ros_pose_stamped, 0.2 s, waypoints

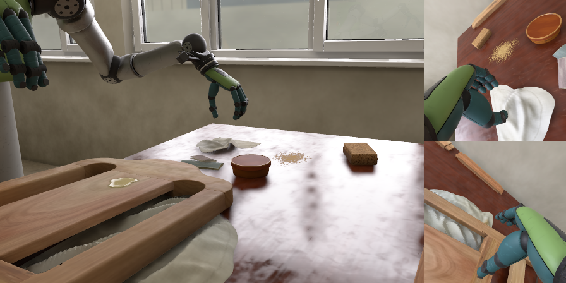R 624 0 287, 0 0 -100, 89 46 0, 96, tips 15 -12 123, 21 106 124, 4 106 125, -13 107 122, -28 104 102. L 239 605 97, 0 0 -100, -86 -51 0, 51, tips 15 -14 124, 21 -80 125, 4 -80 125, -12 -81 122, -28 -83 109. Camera 1257 -77 342, -82 51 -26, 53 84 -3
right_pose: {position: {x: 0.6240, y: 0.0001, z: 0.2872}, orientation: {x: -0.521, y: -0.854, z: 0.000, w: 0.000}}
right_gripper: {position: 0.0960}
right_thumb: {thumb_x: 0.0149, thumb_y: -0.0120, thumb_z: 0.1231}
right_index: {index_x: 0.0211, index_y: 0.1056, index_z: 0.1242}
right_middle: {middle_x: 0.0039, middle_y: 0.1063, middle_z: 0.1253}
right_ring: {ring_x: -0.0126, ring_y: 0.1067, ring_z: 0.1216}
right_little: {little_x: -0.0281, little_y: 0.1043, little_z: 0.1022}
left_pose: {position: {x: 0.2388, y: 0.6051, z: 0.0968}, orientation: {x: -0.870, y: 0.493, z: -0.001, w: 0.000}}
left_gripper: {position: 0.0510}
left_thumb: {thumb_x: 0.0152, thumb_y: -0.0141, thumb_z: 0.1239}
left_index: {index_x: 0.0210, index_y: -0.0797, index_z: 0.1251}
left_middle: {middle_x: 0.0041, middle_y: -0.0805, middle_z: 0.1250}
left_ring: {ring_x: -0.0124, ring_y: -0.0812, ring_z: 0.1216}
left_little: {little_x: -0.0275, little_y: -0.0832, little_z: 0.1092}

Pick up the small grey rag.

right_pose: {position: {x: 0.6241, y: 0.0001, z: 0.2873}, orientation: {x: -0.521, y: -0.854, z: 0.000, w: 0.000}}
left_pose: {position: {x: 0.2349, y: 0.6082, z: 0.0698}, orientation: {x: -0.872, y: 0.490, z: -0.001, w: 0.000}}
left_gripper: {position: 0.0518}
left_thumb: {thumb_x: 0.0147, thumb_y: -0.0137, thumb_z: 0.1237}
left_index: {index_x: 0.0210, index_y: -0.0801, index_z: 0.1251}
left_middle: {middle_x: 0.0041, middle_y: -0.0806, middle_z: 0.1248}
left_ring: {ring_x: -0.0125, ring_y: -0.0804, ring_z: 0.1216}
